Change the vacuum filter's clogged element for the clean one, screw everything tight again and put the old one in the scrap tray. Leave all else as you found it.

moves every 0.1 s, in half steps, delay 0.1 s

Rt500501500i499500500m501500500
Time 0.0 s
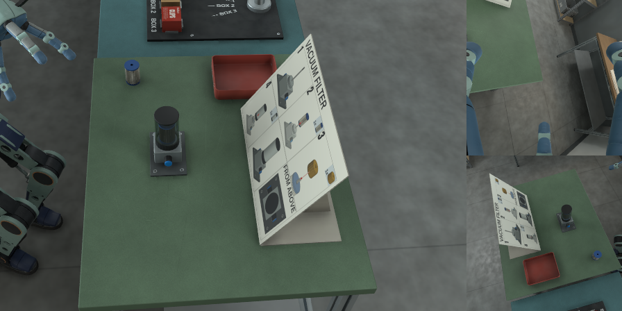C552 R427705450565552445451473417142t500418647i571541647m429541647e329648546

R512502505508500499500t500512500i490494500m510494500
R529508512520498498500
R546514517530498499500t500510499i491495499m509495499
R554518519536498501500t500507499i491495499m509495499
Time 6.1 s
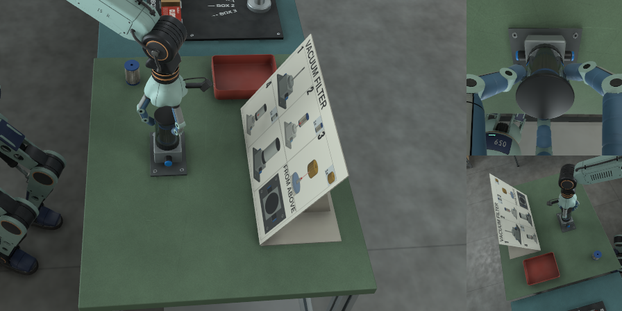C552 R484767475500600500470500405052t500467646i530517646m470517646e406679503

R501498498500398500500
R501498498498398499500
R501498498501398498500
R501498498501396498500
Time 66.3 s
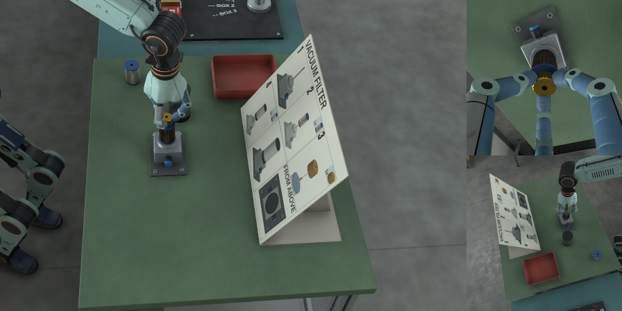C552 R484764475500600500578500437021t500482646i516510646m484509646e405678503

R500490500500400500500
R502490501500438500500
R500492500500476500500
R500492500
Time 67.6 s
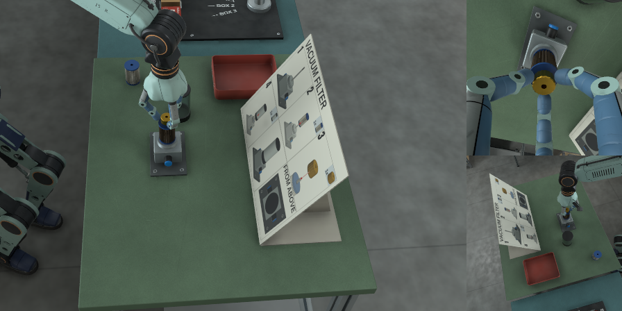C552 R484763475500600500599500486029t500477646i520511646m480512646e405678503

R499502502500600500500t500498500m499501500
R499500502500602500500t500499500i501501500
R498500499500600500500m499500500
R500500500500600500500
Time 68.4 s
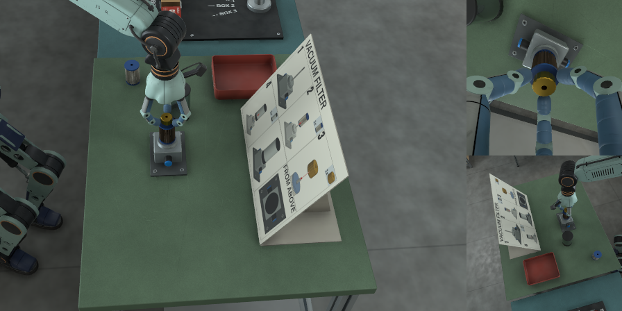C552 R484764475500600501492500400033t500475646i521513646m479512646e405678503

R500500500500600500500
R500500500500600500500
R500500500500602500500
R500500500500602500500
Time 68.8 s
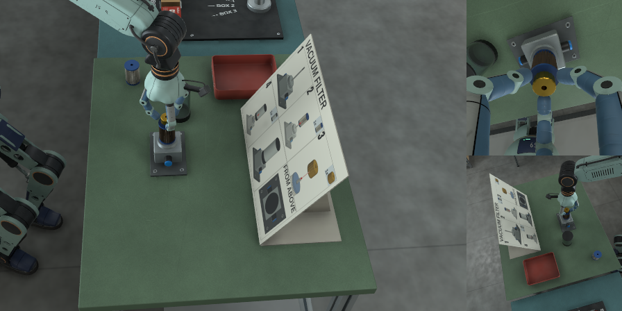C552 R484764475500600500426500433033t500475646i521513646m479512646e405678503

R500500500500594500500
R500500500500556500500
R500500500500520500500
hold
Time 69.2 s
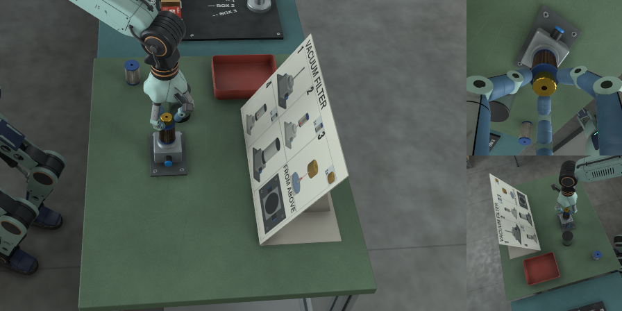C552 R484764475500600500401500489033t500475646i521513646m479512646e405677503

hold
Rt500504500i497498500m503498500
hold
R500500500500498500500t500504500m504498500
R500500500500490500500t500504500i497498500m504498500
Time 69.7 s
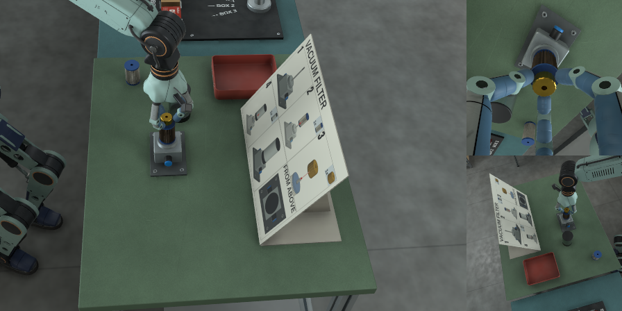C552 R484764475500600500400500491028t500478646i520512646m481511646e405677503

R500500500500456500500t500504500i497498500m504498500
R500500500500422500500t500499500i497498500m499501500
R500502500500406500500t500504498i496497498m506497497
R500502500500404500500t500513494i486491492m516491491
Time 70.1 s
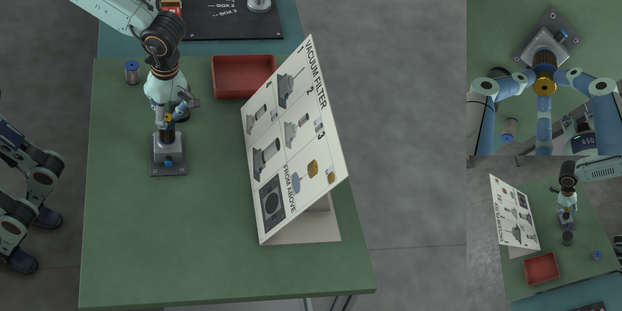C552 R484764475500600500408500460025t500480647i518511647m482510647e405678503

R500500500500402500500t500520490i478486486m525486485
R500500500500404500500t500521489i476485484m526486483
R500500500500402500500
R500500500501402498500m525486484
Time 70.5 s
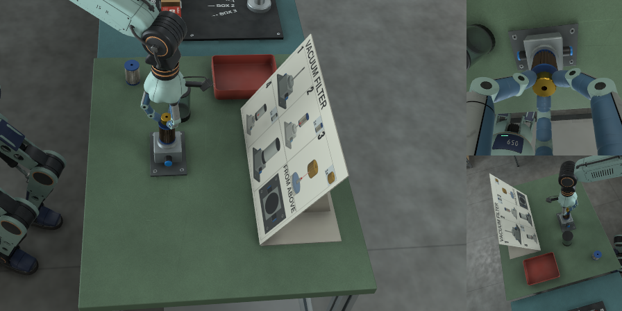C552 R484764475500600500459500409021t500482646i516509646m484509646e406678503

R500498500501402498500
R500498500498404499500m524485484
R500498500498404499500
R500498500500404500500
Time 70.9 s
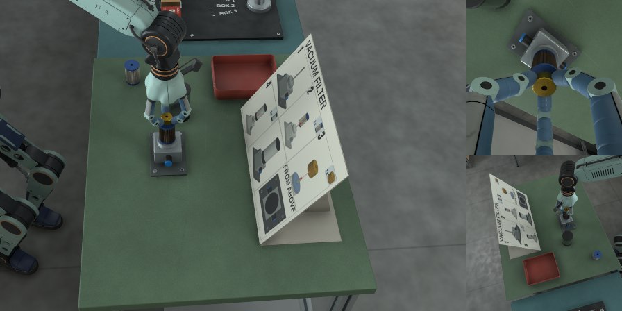C552 R484764475500600500531500405021t500482646i516509646m484509646e405678503

R500496500500402500500
R500496500500404500500
R500496500500404500500
R500498500500410500500
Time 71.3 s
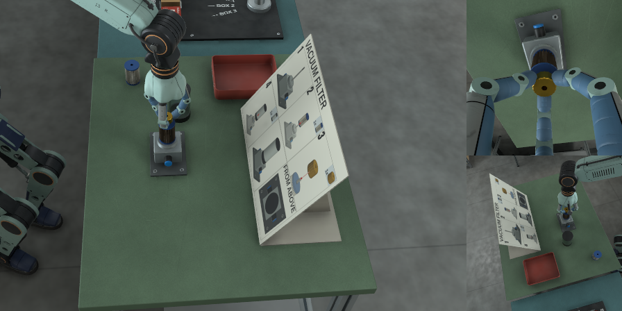C552 R484763475500600500587500451021t500482646i516509646m484509646e405677503

R500498500500444500500
hold
R500498500500498500500t500518491i478489487m521487487
R500500500t500514494i483491491m516489491
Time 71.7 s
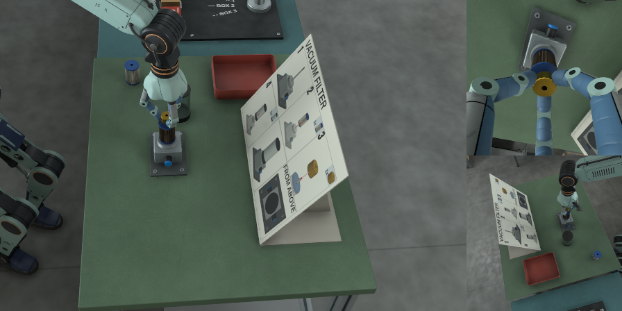C552 R484763475500600500600500491021t500482646i516509646m484509646e405677503

R500498500500504500500
R500486497500516500500t500514493
R499474492500530500500t500515493
R496472468500538500500
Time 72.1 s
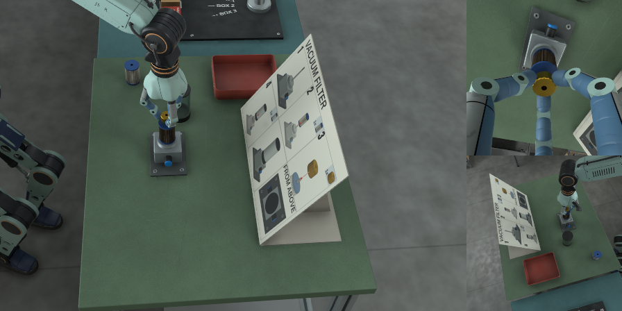C552 R484761474500600500599500486021t500481646i516509646m484509646e405677503

R493480442500540500500t500517491i481490488m519488488
R490508424500540500500t500519490i478488486m522486486
R488536417502540501500t500521489i476487484m524485484
R491556420500538500500
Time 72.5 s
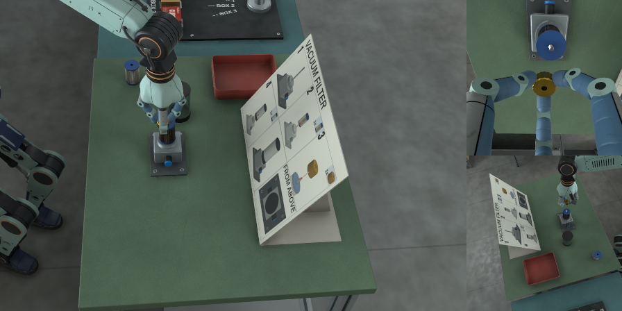C552 R482758463500600500591500458021t500482646i516510645m483509646e405678498

R490566427500538500500i477486485
R491574433500538500500t500520489
R490580440498540499500
R493586452497540500500t500518490i479488487m522486486
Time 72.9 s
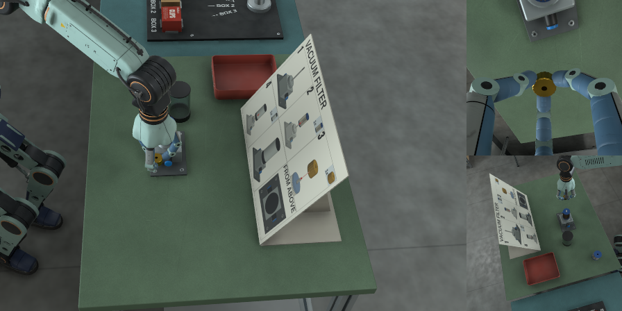C552 R480772447500600501575501434021t500482646i516510645m484509646e408687489

R495584465499538502500t500520489i477486485m524485484
R498572477498538499500
R498556490498538499500
R498538499500538500500
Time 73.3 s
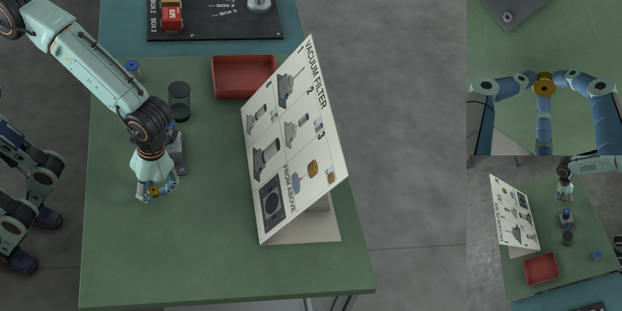C552 R478790439499600500552500414021t500482646i516510645m484509646e411697483

R500522500500536500500t500518491i480488487m521487487
R500510500498522499500t500516493i482489490m519488489
Rt500517491i480488488m521487487
Rt500519490i477487486m523485485
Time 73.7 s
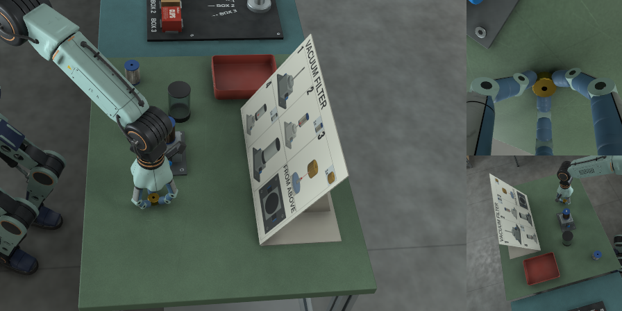C552 R478795439500600500530500405021t500482646i516509645m484509646e412699483

Rt500520489i476487484m524484484
Rt500515492i481490489m518488489
R502504501500500500500t500505498i493496497m506496497
R502502501500502500500t500499500i501500500m499500500
Rt500497500i503501500m498501500
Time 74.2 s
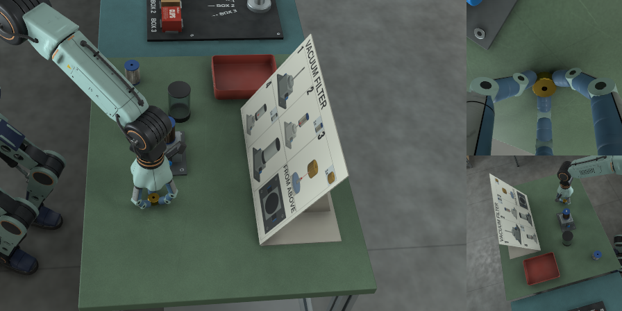C552 R478795439500600500529499404022t500481646i517510646m483510646e412699483

R500498500502502501500t500495500i504502500m496502500
R500484500502510501500t500482500i515509500m485509500
R500466500500516497500t500479500i518511500m481511500
R499444502493520489500t500485500i514508500m486508500
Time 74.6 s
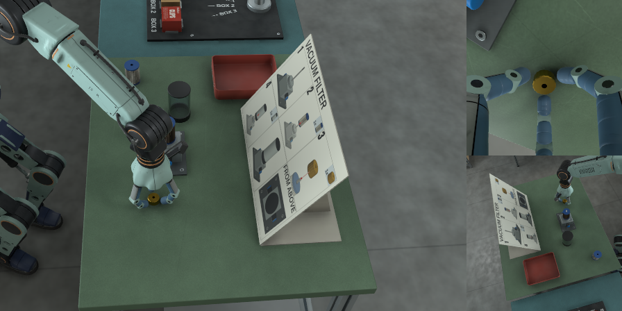C552 R478793439500600500523500403045t500469646i526515646m474515646e411699483

R498428506490522481500m493504500
R499422517488520477500
R500418528486520476500
R502422541488518477500
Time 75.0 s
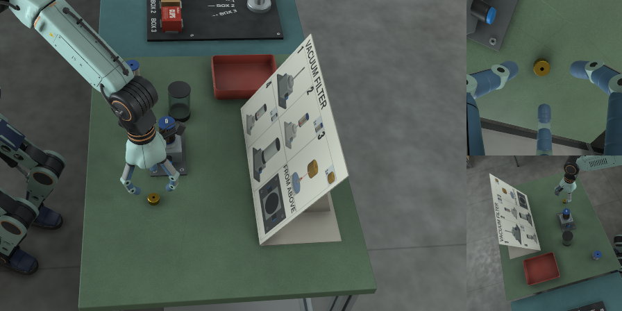C552 R479778441514599491507490401067t500458646i536521646m464521646e404684488

R503426549489516475500
R504430558491512474500
R503438562493508474500
R502448569497504472500
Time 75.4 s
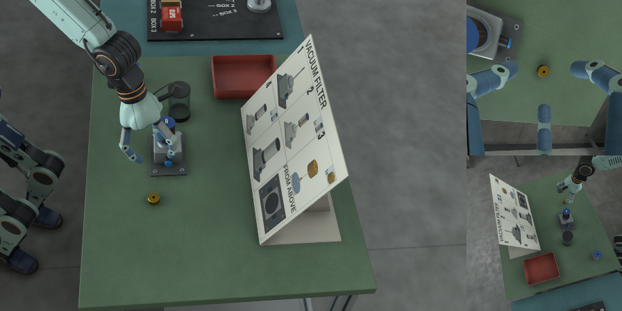C552 R480762452531593480493481402067t500458646i536521646m464521646e393667500

R505462575500504472500
R507490576502504470500
R505522572502504470500
R502552554503506469500
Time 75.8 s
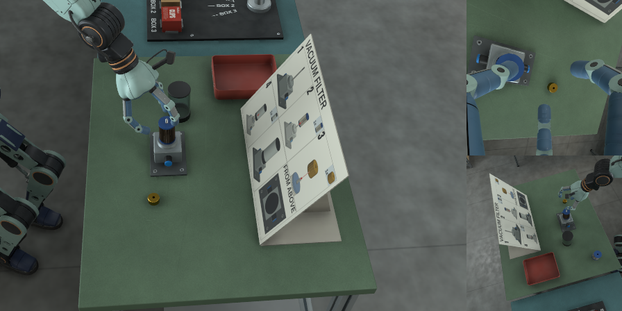C552 R482756468550584478486483402067t500458646i536521646m464521646e383658509

R501568530505508473500
R500566513508512481500
R501552506513516490500
R500540503515518494500
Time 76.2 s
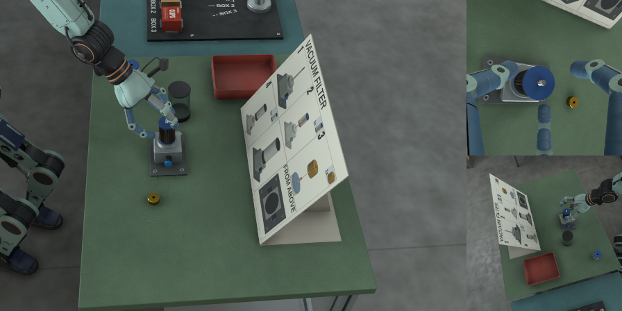C552 R483769474562575477476490403067t500458646i536521646m464521646e386660510

R499532502515518494500
R500518500
hold
R500500500500500500500
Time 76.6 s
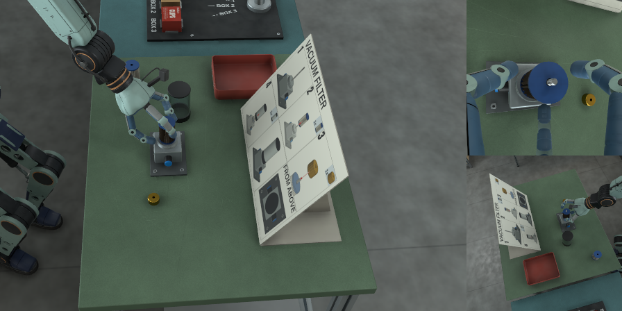C552 R483775474562575477466499406067t500458646i536521646m464521646e390663508

hold
Rt500504500i496498500m504498500
hold
Rt500504500m504498500
Rt500504500i496498500m504498500
Rt500504500m504498500
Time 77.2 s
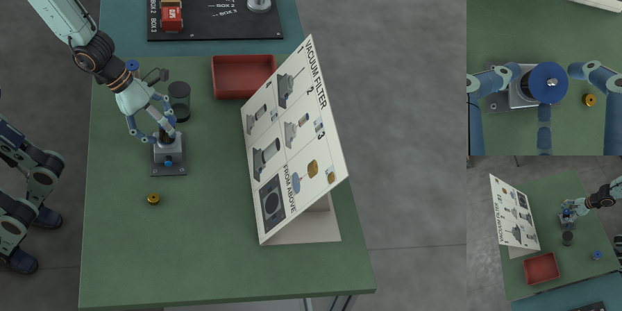C552 R483775474562575477466499406060t500462646i533519646m467519646e390663508

Rt500504500i497498500m504498500
Rt500504500i497498500m504497500
Rt500504500i497498500m504497500
Rt500504500i497498500m504498500
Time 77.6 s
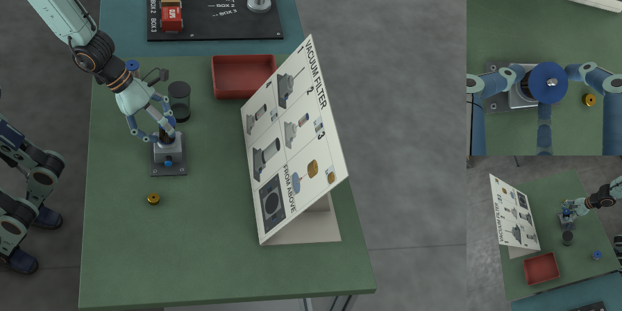C552 R483775474562575477466499406050t500467646i530517646m472517646e390663508

Rt500504500i497498500m504498500
Rt500499500m504498500
Ri497498501m499500500
Rm499500500
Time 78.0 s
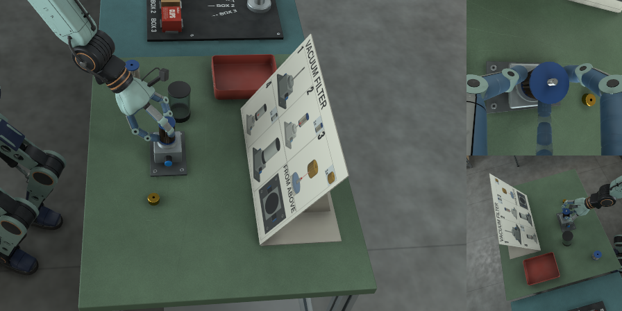C552 R483775474562575477466499406044t500469647i526515646m476515647e390663508

Ri496498500
Ri499500500m501499500
Rt500506498i493496497m508495497
Rt500512496i487492494m515492494
